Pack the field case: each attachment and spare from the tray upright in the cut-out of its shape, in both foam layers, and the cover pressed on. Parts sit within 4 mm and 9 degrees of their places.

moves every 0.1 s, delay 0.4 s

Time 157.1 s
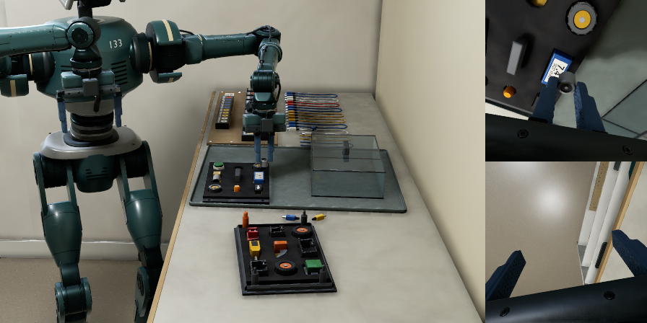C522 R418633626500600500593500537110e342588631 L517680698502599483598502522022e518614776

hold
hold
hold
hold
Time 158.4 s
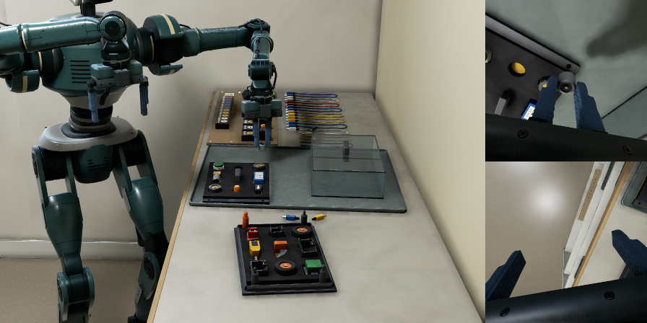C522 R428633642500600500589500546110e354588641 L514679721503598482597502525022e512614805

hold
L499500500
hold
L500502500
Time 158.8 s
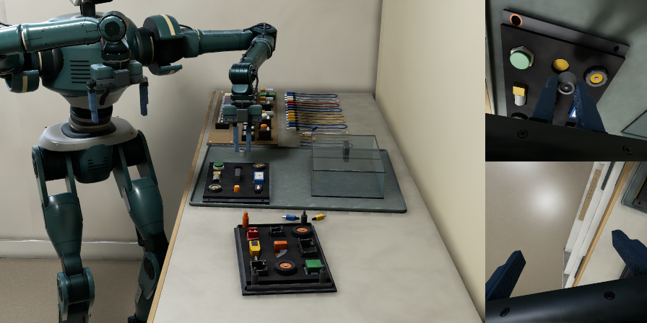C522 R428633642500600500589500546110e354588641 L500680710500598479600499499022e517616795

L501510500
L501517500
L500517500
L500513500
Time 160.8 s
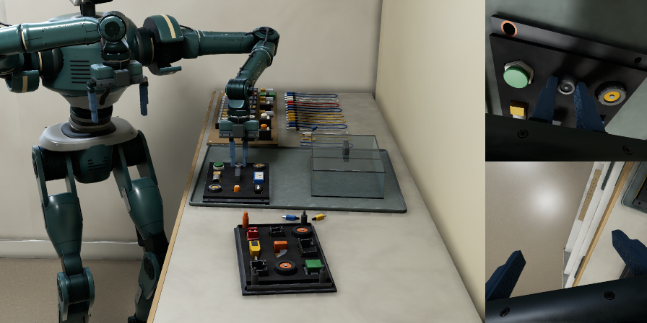C522 R428633642500600500589500546110e354588641 L498691710500598478600499498022e518618792

L500499500
L500498500
L500496500
L500487499
L500478496501500500500
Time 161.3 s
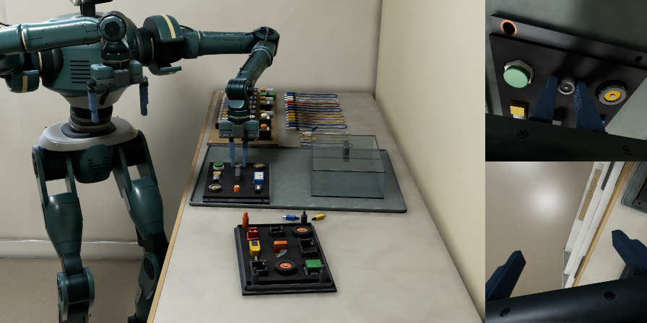C522 R428633642500600500589500546110e354588641 L498691709500598478600499497027e518618792

L500475485505500500500
L499478473509500500500e511499456
L499488466512500500500e511498443
L499497465513500500500e507498440
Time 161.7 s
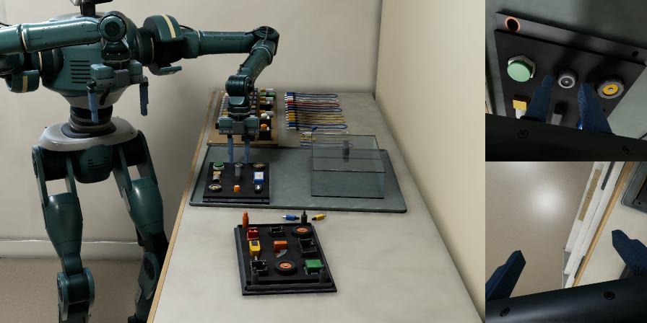C522 R428633642500600500589500546110e354588641 L498687709500598478600499497032e518617792

L499503470510500500500
L499505477507500499500
L499505487
hold
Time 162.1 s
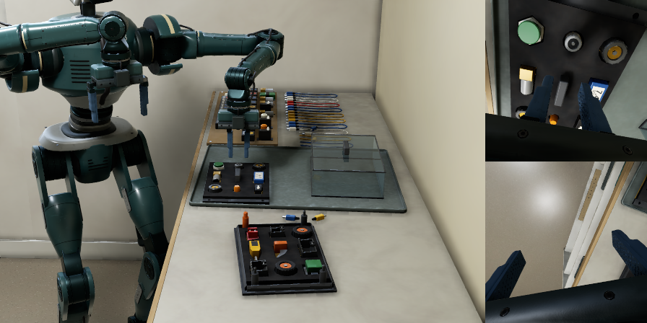C522 R428633642500600500589500546110e354588641 L498679699500599489600500497032e521617777

hold
hold
L501507500
L501515501
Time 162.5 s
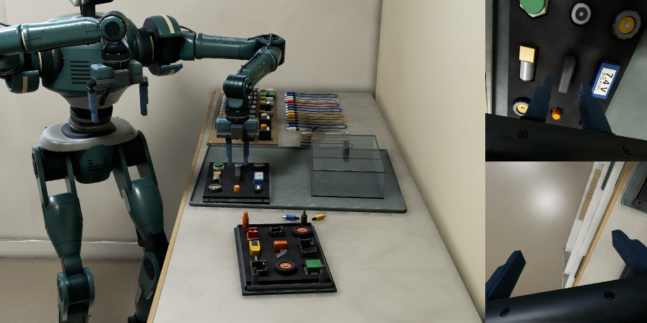C522 R428633642500600500589500546110e354588642 L498681689500600501600500497032e522617760

L501521501
L500521500
L500515500
L500508500
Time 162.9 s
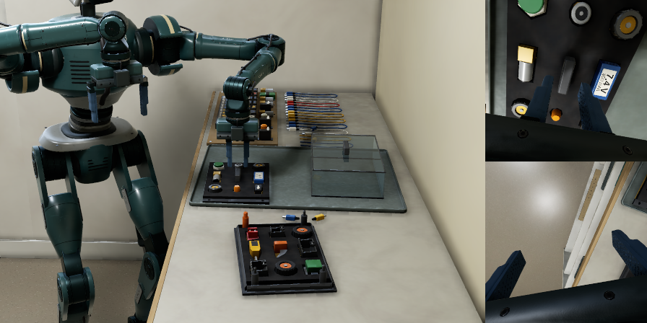C522 R428633642500600500589500546110e354588642 L498683690501600501600499497032e522618760

hold
hold
hold
hold
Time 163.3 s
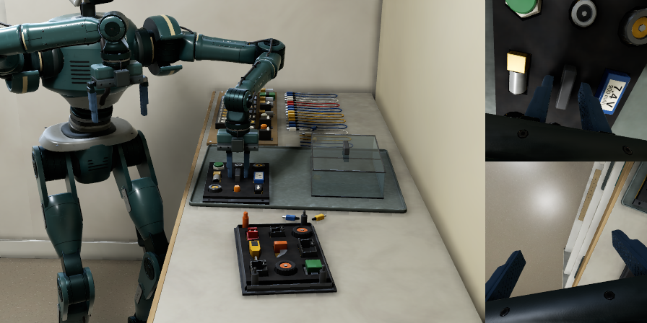C522 R428633642500600500589500546110e354588642 L498690690501600501600500497032e521621760

L500500500500500500468
hold
hold
hold
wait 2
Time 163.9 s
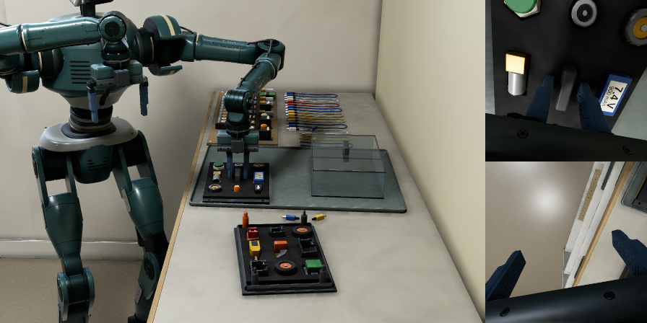C522 R428633642500600500589500546110e354588642 L498691690501600500600499497026e521621760

L500498500
L500488500
L501476499
L503466497500499500500
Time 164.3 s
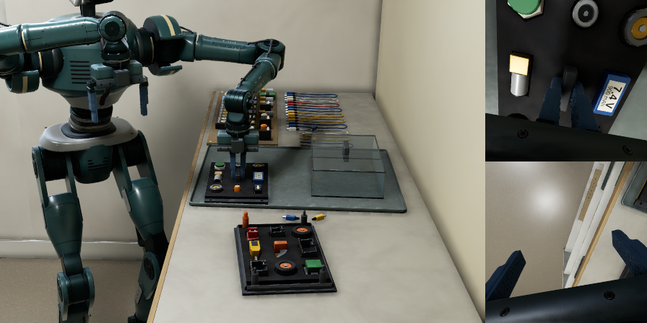C522 R428633642500600500589500546110e354588642 L498691690501600500600499497013e521621760

L506464494500498500500
L513469489500496500500
L519477485500494500500
L521488484500493500500e499493490
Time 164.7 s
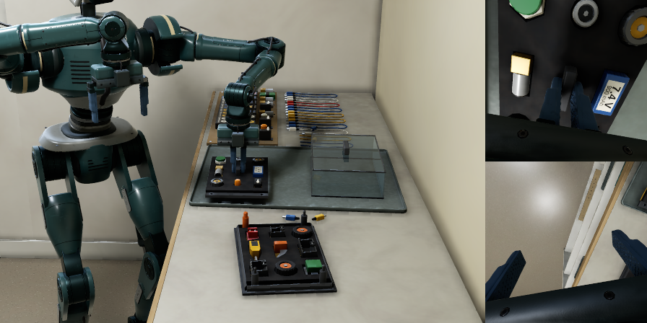C522 R428633642500600500589500546110e354588642 L498685690500600501600500497012e521619760

L519495485500494500500
L512499491
L504499497
hold
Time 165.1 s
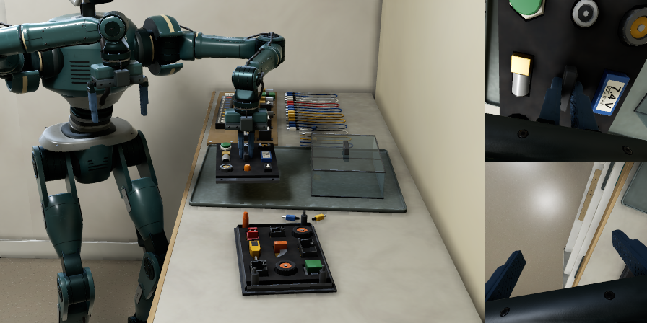C522 R428633642500600500589500546110e354588642 L505673685500600501600500504012e521616758

hold
hold
B501499500
B507497498
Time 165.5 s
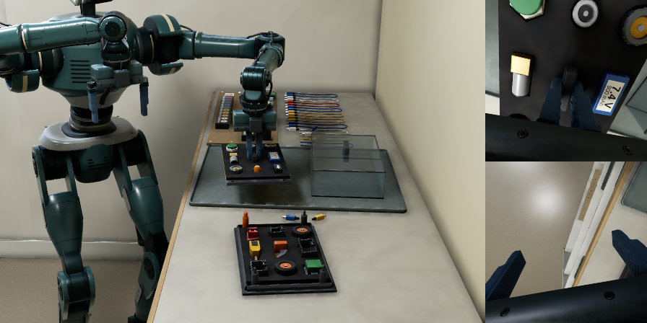C522 R428633642500600500589500546110e354588641 L509673681500600501600500508012e521615755

B517493494
B529487491
B540482488
B549477485
B555474482
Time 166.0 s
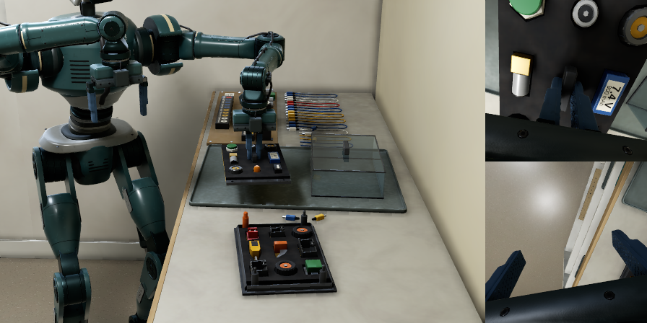C522 R428633640500600500589500546110e353588640 L509673679500600501600500508012e521615754

B557474482
B558474482
B555475483
B548478485
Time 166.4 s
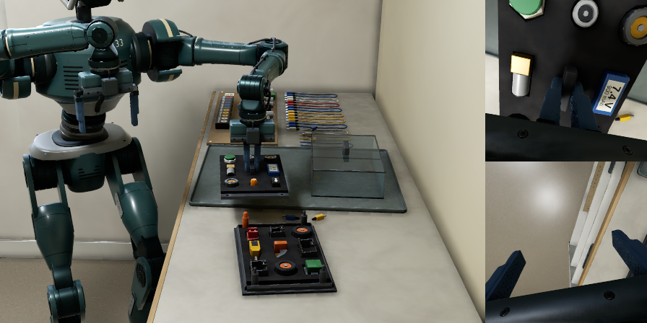C522 R425633619500600500590500543110e351588624 L507673655500600501600500504012e522615732

B541481487
B531486490
B519492494
hold
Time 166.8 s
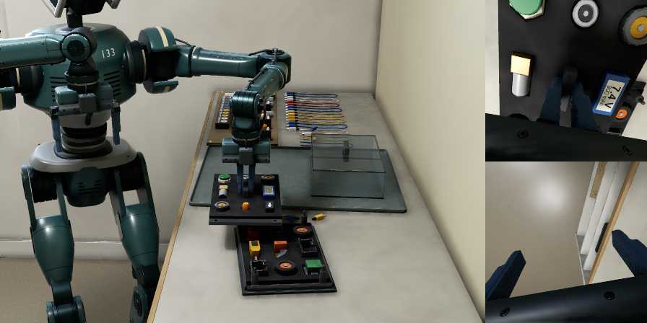C522 R419633590500600501593500538110e345588600 L503673622500600501600500499012e522615698

hold
hold
hold
hold
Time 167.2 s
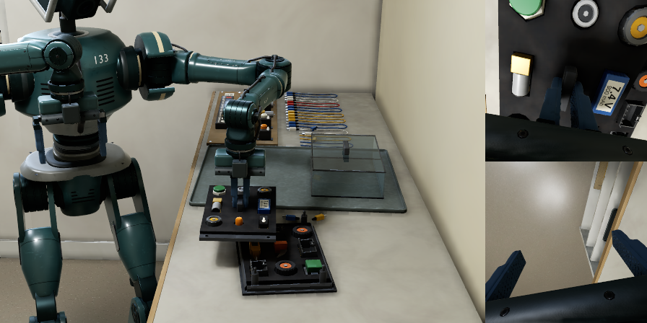C522 R416633576500600501594500535110e341588586 L500673606500600501600500496012e521615679

hold
hold
L510497491500499500500
L520496481500498500500
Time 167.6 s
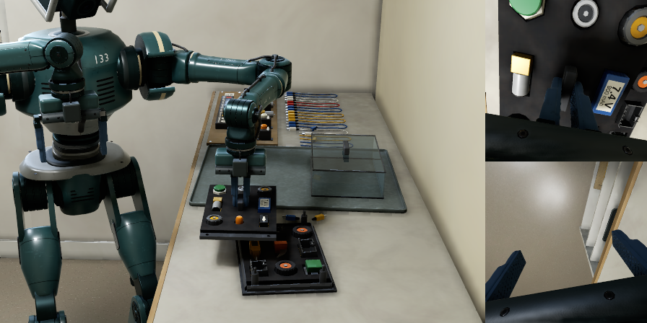C522 R416633577500600500593500536110e341588586 L500673607500600501600500496012e521615679

L527496474500496500500
L529498472500495500500
L530499472499495500500
L530501472499495499500
L527503475500496499500
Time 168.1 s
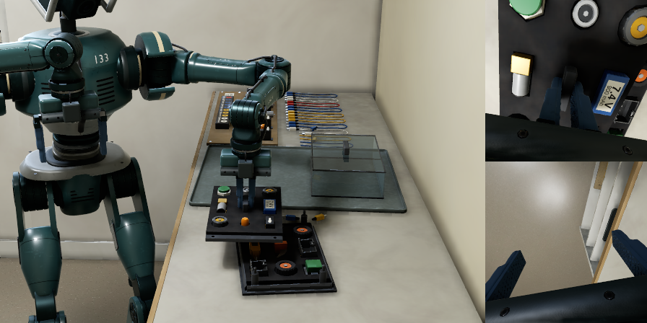C522 R416633577500600500593500536110e341588586 L505673603500600501600500498012e521615676

L521504480
L512502488500499499500
L504500496
hold
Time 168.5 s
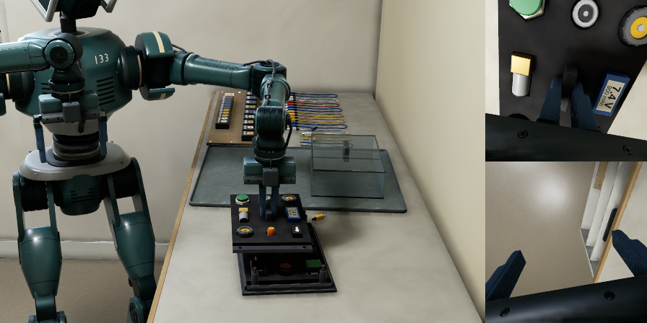C522 R416633577500600500593500536110e341588586 L517673592500600501600500505012e517616667

hold
hold
hold
hold
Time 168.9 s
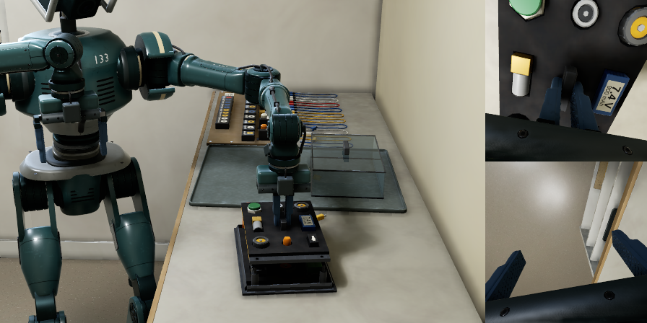C522 R416633577500600500593500536110e341588586 L523674586501600501600499507012e513617660

L499498501
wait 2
L500498500
hold
L500500500
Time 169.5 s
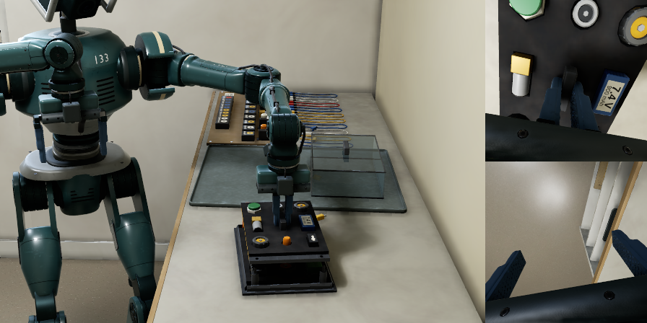C522 R416633577500600500593500535110e341588586 L523674586501600501600499507012e513617661

L500503500
L500506500
L500505500
L500504500e500498502
L499502500
hold
L500499501
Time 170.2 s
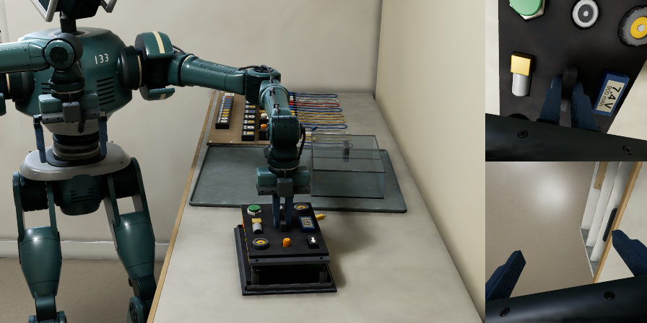C522 R416633577500600500593500535110e341588586 L523676586501600501600499507012e513617660

L500499501500500500500
hold
L500499500
L500500500500500500510
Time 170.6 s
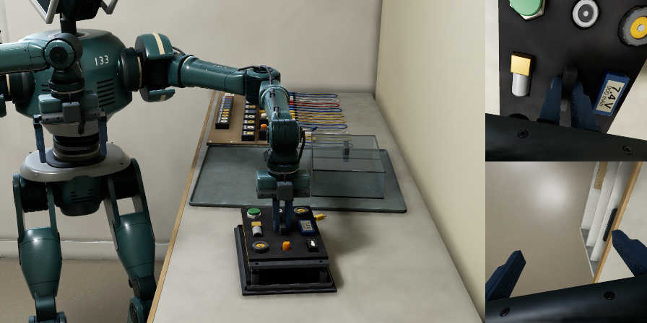C522 R416633577500600500594500535110e342588586 L523677586501600501600499507012e513617660

L500500500500500500507
hold
hold
hold
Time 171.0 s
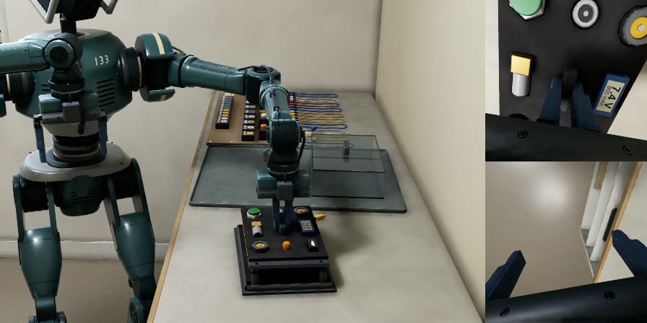C522 R416633577500600500593500535110e342588586 L523678586500600501600499507012e514617661

hold
hold
hold
hold
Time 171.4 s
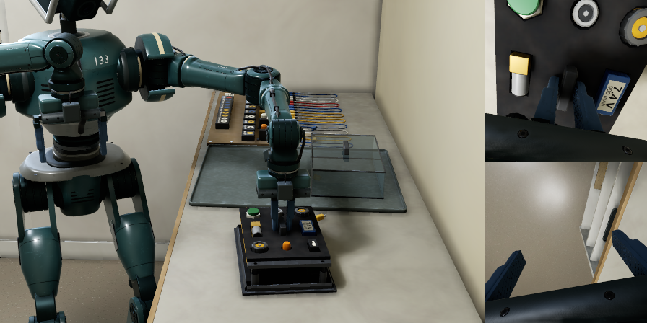C522 R416633577500600500593500536110e342588586 L523677586500600501600499507019e514617661

hold
L502485504500500500512
L505471511
L511469525
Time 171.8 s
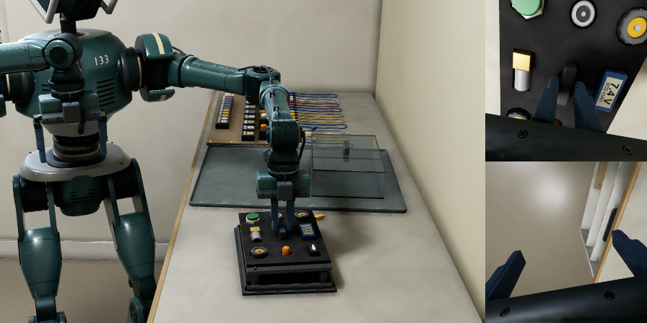C522 R416633577500600500593500535110e342588586 L523678586500600501600500507019e514617661

L517476539500501500500
L521483547
L522488550500502501500
L522494550e512498547
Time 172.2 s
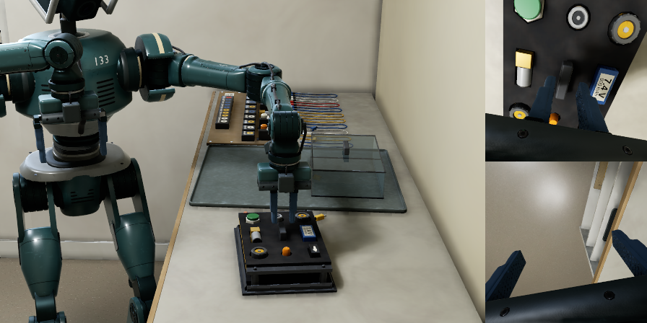C522 R416633577500600500593500535110e342588586 L523673587501600501600499507027e515615663

L522497550501502500500e508498545
L522499551501502500500e505500545
L523500552501502500500e501500546
L523499551500502500500e499500545
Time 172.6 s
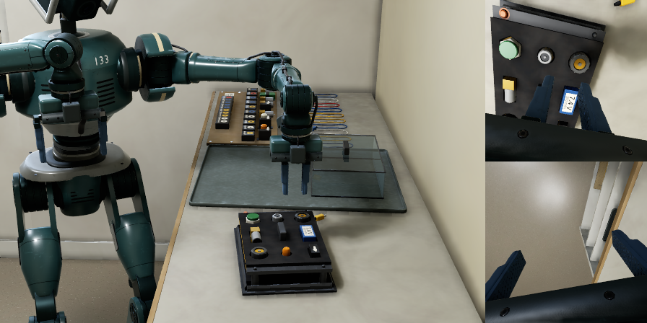C522 R416633577500600500593500536110e342588586 L532664607500600500600500505031e522613682

L522499550500502500500
L523500551501503500500
L523500551
L522500551500502500500
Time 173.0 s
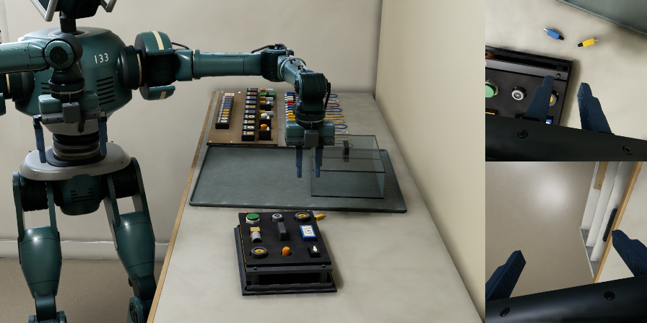C522 R416633577500600500593500535110e341588586 L541663629500600501600500502031e524612702

L522500550500502500500
L523499550501502500500
L523499551501502500500
L523500551500502500500
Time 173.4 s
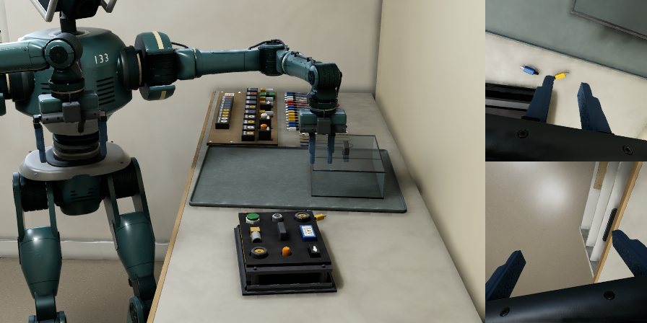C522 R416633577500600500593500535110e341588586 L551662650500600501600500499031e522613719

L523501551500502500500
L522502550
L522502549501501500500
L519503542e492504510
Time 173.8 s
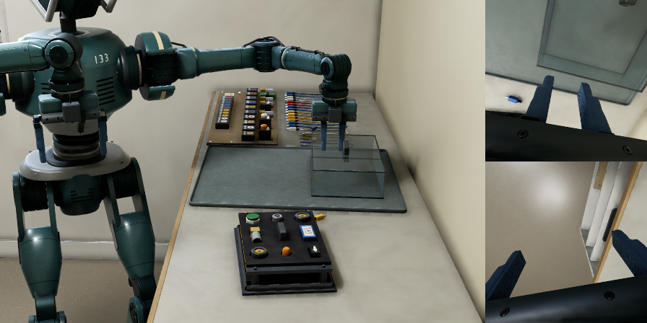C522 R416633577500600500593500535110e341588586 L560662672500600501600500496031e517614733

L515505533500501499500
L508504519
hold
L500500500501500500500
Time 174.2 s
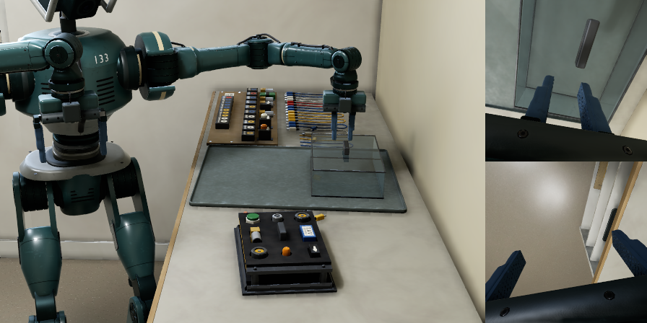C522 R416633577500600500593500535110e341588586 L570663693499600501600501493031e512614741

hold
L500501500
L500509500
L499517499500500501500
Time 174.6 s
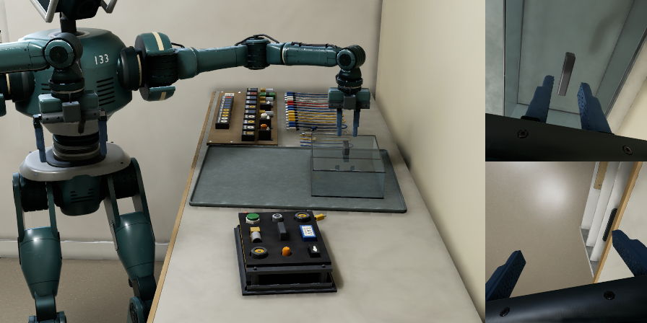C522 R416633577500600500593500535110e341588586 L573664702500600500600500492031e511615744

L499523499
L500523499
L500516500
L500508500
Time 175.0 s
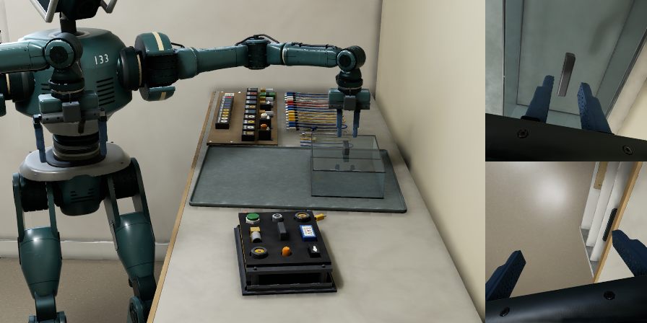C522 R416633577500600500593500535110e342588586 L573666702500600501600500493031e511615744

hold
hold
hold
L500500500500500500468
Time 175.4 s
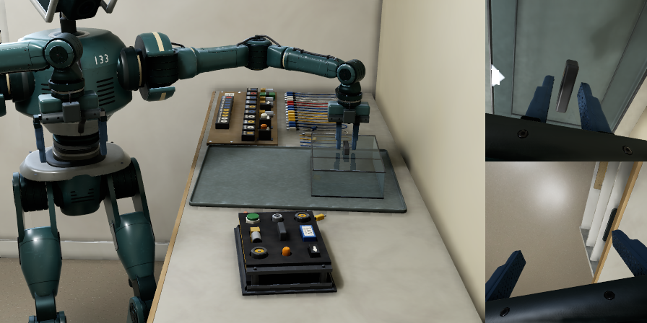C522 R416633577500600500593500536110e342588586 L573674702499600501600501493031e511615743

hold
hold
hold
hold
hold
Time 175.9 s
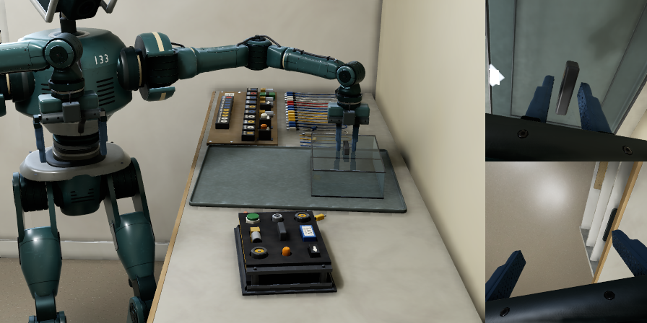C522 R416633577500600500593500535110e342588586 L573675702499600501600501492027e511615743

L500492499
L499477498
L496466491
L492462483
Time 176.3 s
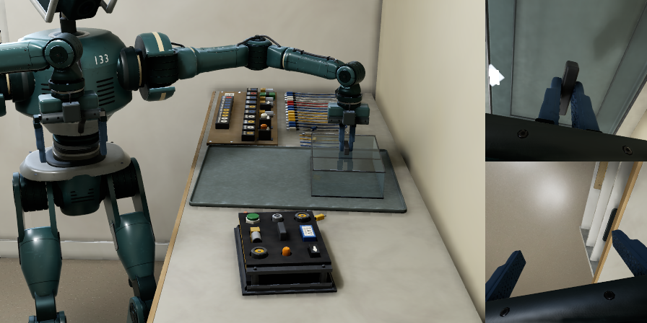C522 R416633577500600500593500535110e342588586 L573675702499600501600501493014e511615743

L489465473
L486472468499499500500
L484479464
L483483462500499500500
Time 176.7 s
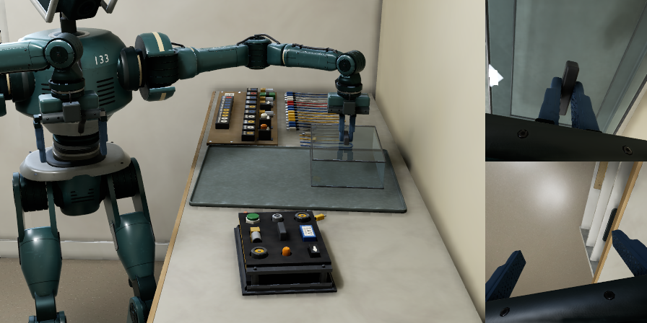C522 R416633577500600500593500535110e342588586 L572665700499600501600501493014e511615743

L483488461500499500500
L482492460500499500500
L481495459500499500500
L482497459500499501500
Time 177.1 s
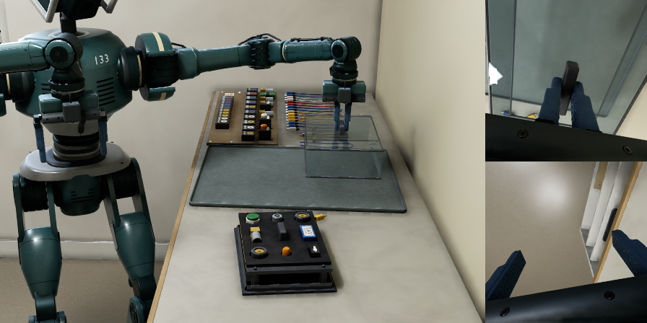C522 R416633577500600500593500535110e342588586 L566654686499600501600501494014e514614739

L482498459499498501500
L482499459
L482499459500499500500
L482499459500498500500e506496471
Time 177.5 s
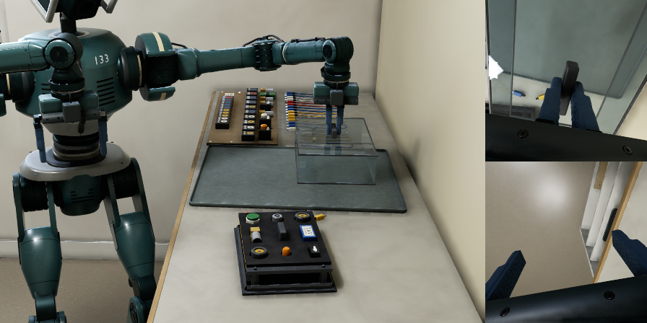C522 R416633577500600500593500535110e342588586 L559652669500600501600500496014e518614731

L481499459500498500500e505495471
L481499459e504496469
L482499459500499500500e503497467
L482499460500498500500e502496466
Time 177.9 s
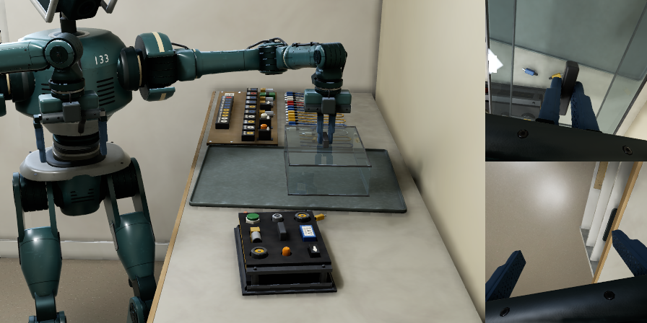C522 R416633577500600500593500536110e342588586 L551652651499600501600501499014e522613720

L482498459500498500500
L482499459
L482499459499499500500
L481499459499498500500
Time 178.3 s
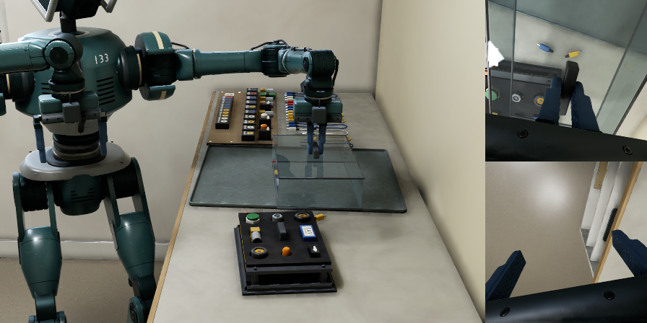C522 R416633577500600500594500535110e341588586 L544652634499600501600501502014e524612706

L481499459
L482500459500499500500
L482500459500499500500
L482501460500499500500
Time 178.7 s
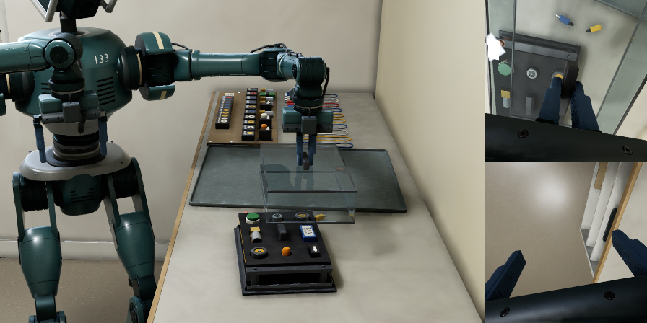C522 R416633577500600500593500535110e341588586 L536652616499600501600501504014e524610691

L483502463e484496466
L485503467499499500500
L489502476
L495501489
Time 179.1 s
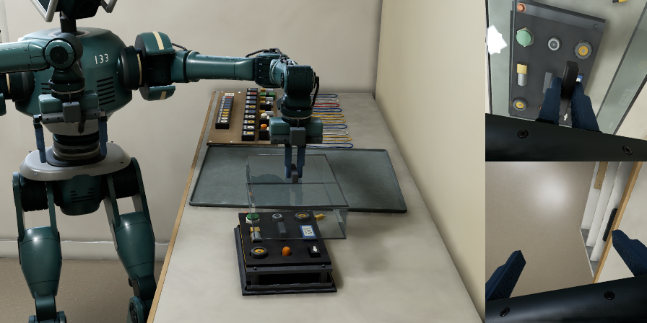C522 R416633577500600500593500536110e341588586 L528652598499600502600501506014e519610673

hold
hold
hold
L500506500501500499500
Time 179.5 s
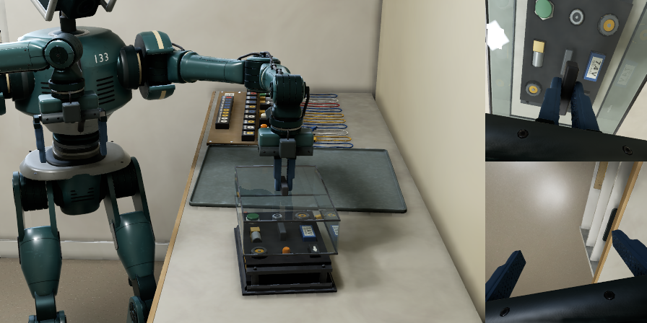C522 R416633577500600500593500536110e341588586 L523654586498600501600501507014e513609660

L500513501
L500519501
L500521501
L500522501
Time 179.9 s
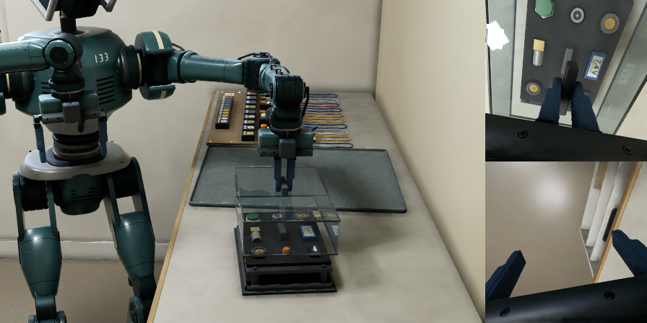C522 R416633577500600500593500536110e341588586 L523654586499600501600501507014e513609660

L500521500
L500517500
L500512500
L500506500
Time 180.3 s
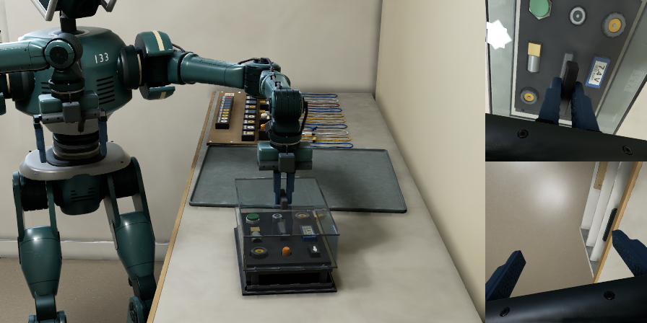C522 R416633577500600500593500535110e341588586 L523663586499600502600501507014e513613660

hold
L499499500
hold
hold
